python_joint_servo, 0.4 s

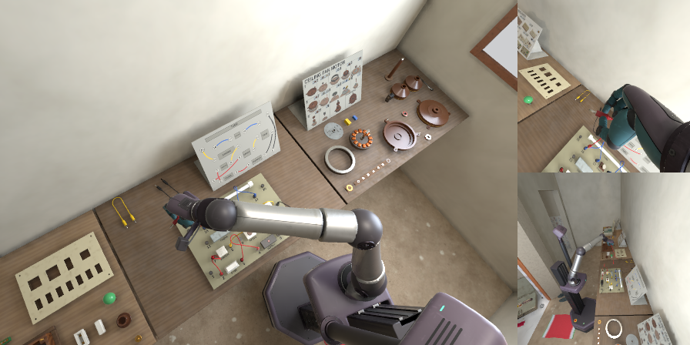R joints -36 30 38 60 -34 54 42, 407 550 486, -5 22 -97, 82 56 8, 0, tips 18 35 106, 19 56 108, 7 45 63, -10 43 56, -22 42 51. Torso joints 730. Base. Camera 162 458 1323, 35 -21 -91, -32 -94 9
arm.servo_j([-0.626, 0.526, 0.657, 1.055, -0.597, 0.946, 0.732])
arm.gripper.move(0.000)
arm.move_thumb(0.018, 0.035, 0.106)
arm.move_index(0.019, 0.056, 0.108)
arm.move_middle(0.007, 0.045, 0.063)
arm.move_ring(-0.010, 0.043, 0.056)
arm.move_little(-0.022, 0.042, 0.051)
torso.move(0.730)
base.move(0.000, 0.000, 0.000)

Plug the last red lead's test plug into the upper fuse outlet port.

arm.servo_j([-0.929, 0.710, 0.556, 0.857, -0.747, 1.027, 0.940])
arm.move_thumb(0.018, 0.041, 0.104)
arm.move_index(0.021, 0.049, 0.104)
arm.move_little(-0.021, 0.042, 0.051)
